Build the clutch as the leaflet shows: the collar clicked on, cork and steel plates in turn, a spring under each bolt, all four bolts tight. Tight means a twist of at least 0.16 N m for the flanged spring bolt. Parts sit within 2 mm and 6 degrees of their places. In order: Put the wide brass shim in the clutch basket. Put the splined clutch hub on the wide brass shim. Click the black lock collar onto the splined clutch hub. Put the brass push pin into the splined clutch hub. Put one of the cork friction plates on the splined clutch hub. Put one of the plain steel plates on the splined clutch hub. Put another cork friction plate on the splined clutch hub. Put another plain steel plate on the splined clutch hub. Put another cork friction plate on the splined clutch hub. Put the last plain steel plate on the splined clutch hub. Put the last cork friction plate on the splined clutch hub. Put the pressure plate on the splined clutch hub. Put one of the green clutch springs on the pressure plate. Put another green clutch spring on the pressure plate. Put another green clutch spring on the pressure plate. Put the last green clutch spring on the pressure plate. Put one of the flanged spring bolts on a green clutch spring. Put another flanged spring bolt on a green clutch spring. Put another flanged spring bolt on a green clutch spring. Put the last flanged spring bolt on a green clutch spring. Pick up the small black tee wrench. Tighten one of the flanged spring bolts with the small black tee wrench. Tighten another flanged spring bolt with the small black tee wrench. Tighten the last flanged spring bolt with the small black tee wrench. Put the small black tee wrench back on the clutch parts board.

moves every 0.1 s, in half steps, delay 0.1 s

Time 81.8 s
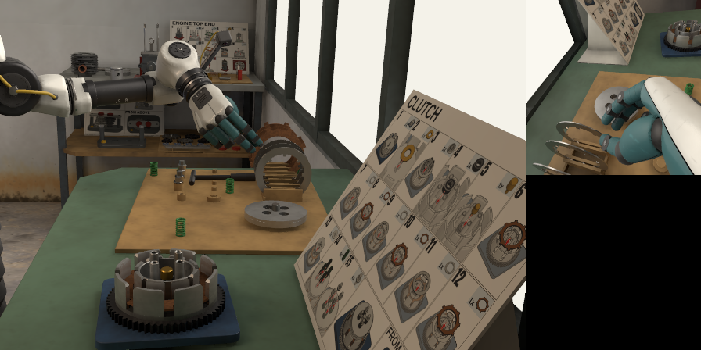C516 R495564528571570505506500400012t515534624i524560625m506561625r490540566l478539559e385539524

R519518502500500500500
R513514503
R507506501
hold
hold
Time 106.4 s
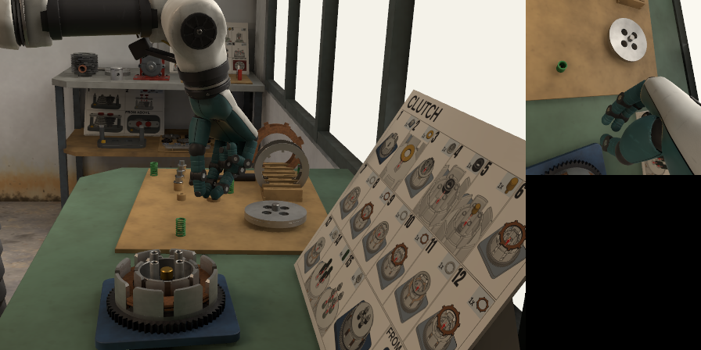C516 R481562457484595473561531573010t515534624i524559626m506559626r490540566l479540559e396506447

R528498574512554489500
R527498575513554487500
R527500578512554484500
R526502580511552483500
R523500580511552483500
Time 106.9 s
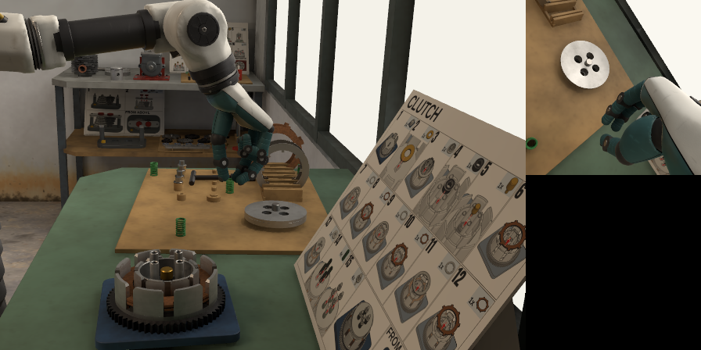C516 R489562477486599491591516538010t515534624i524559626m506559626r490540566l479540559e395519457

R520498577512552482500
R517498575511552480500
R514494570509552482500
R509492566509552482500
R503492561511552483500
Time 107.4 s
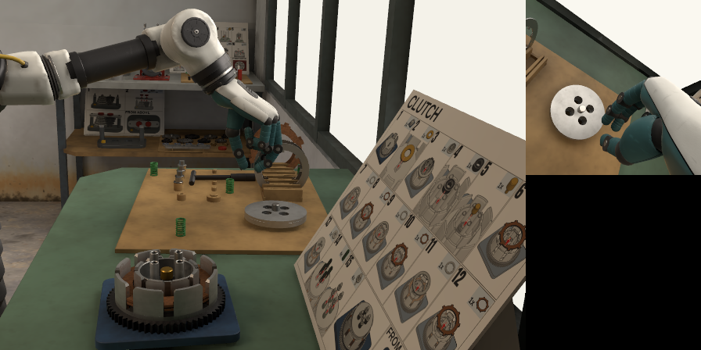C516 R494562496501600504600499493010t515534624i524559626m506559626r490540566l479540559e393533477

R498494557512552484500
R498492554512554484500
R496492550514552486500
R493492548516552487500
R491492547516552487500
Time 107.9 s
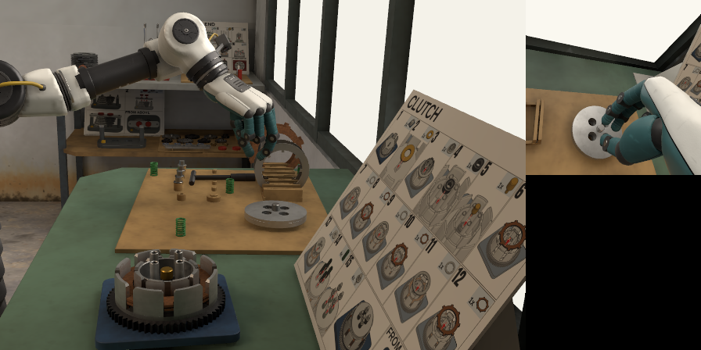C516 R495561510518598511585490449010t515534624i524559626m506559626r490540566l479540559e390539498

R491492547517552485500
R488492547517552485500
R487492546518550484500
R485490547516550482500
R485488547516550480500
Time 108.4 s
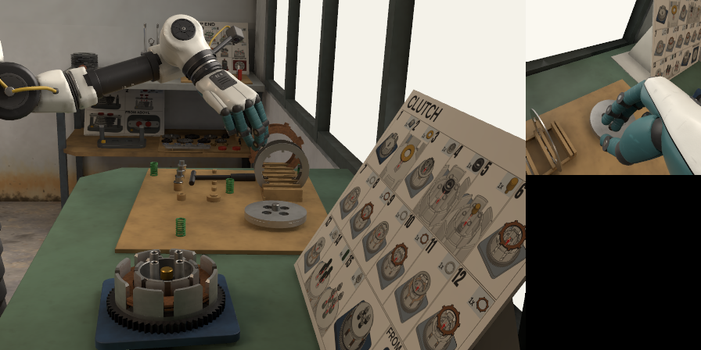C516 R494559522537592513552492415010t515534624i524559626m506559626r490540566l479540559e388540516

R486486550516548480500
R485486547516544480500
R487486546513540480500
R490492535509532482500
R496498527508524486500
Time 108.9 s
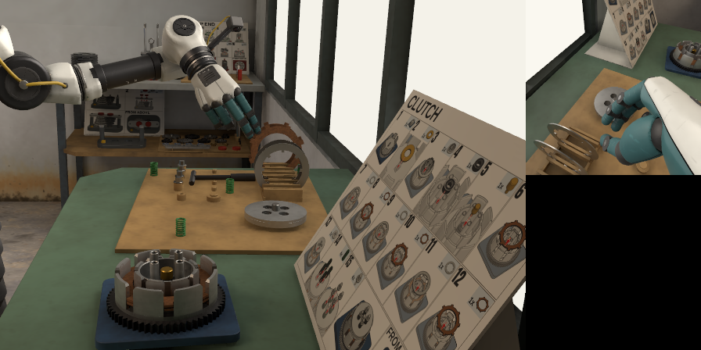C516 R492556534557582506514498401010t515534624i524559626m506559626r490540566l479540559e388536530

R507510513503512492500
R513516506
R510514500500500500500
hold
hold
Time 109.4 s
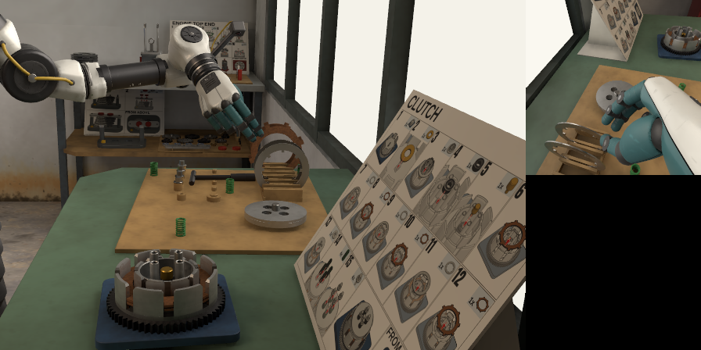C516 R494560536561579503506500400010t515534624i524559626m506559626r490540566l479540559e390534532

hold
R506508499t500498500i500501499m500502499
R514520498
R520524498m500502500
R517522501i500501500
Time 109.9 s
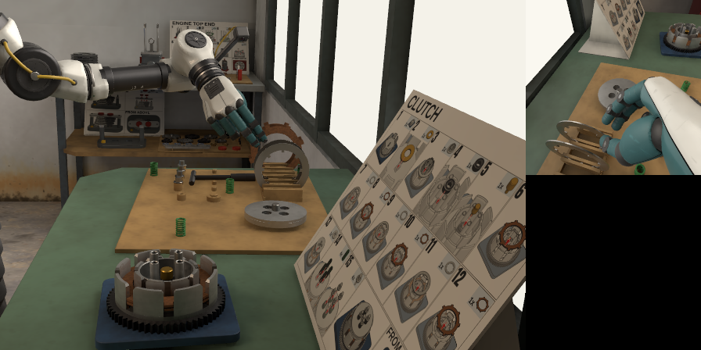C516 R497563536561579503506500400013t515533624i524560625m506561625r490540566l479540559e392533531

R514518501
R512514502
hold
R500500500
hold
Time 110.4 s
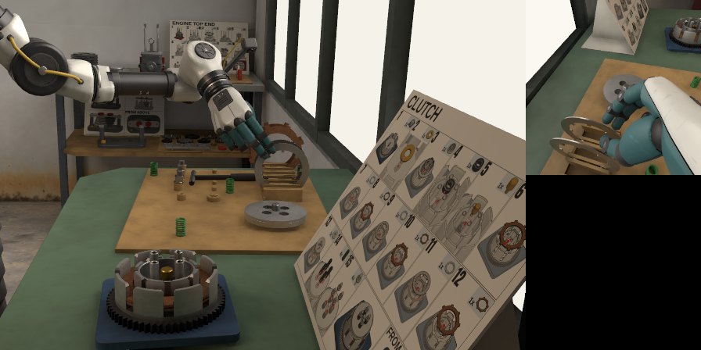C516 R500567536561579503506500400013t515533624i524560625m506561625r490540566l479540559e394531532

hold
Rt500504500i500496500m500495500
hold
Rt500504500i500496500m500495500
Rt500504500i500496500m500495500
Rt500504500i500496500m500495500
Rt500504500i500496500m500495500
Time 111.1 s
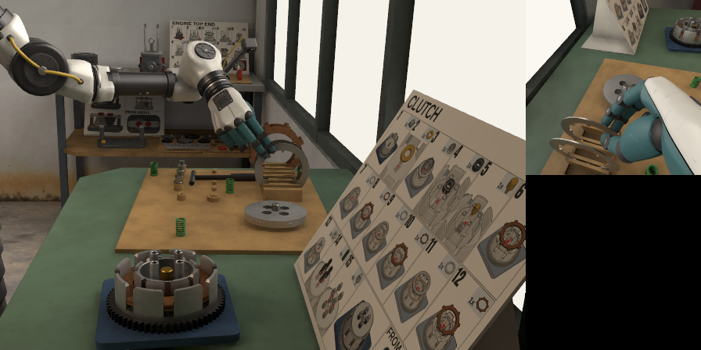C516 R500567536561579503506500400002t515538624i524555625m506555626r490540566l479540559e394531531

Rt500504500i500496500m500499499
Rt501504498i500499499m500497498
Rt501511496i499496498m499494497r500500498l500500498
Rt502517493i498493497m499491496r500500497
Rt502517493i498493497m499491495l501500497
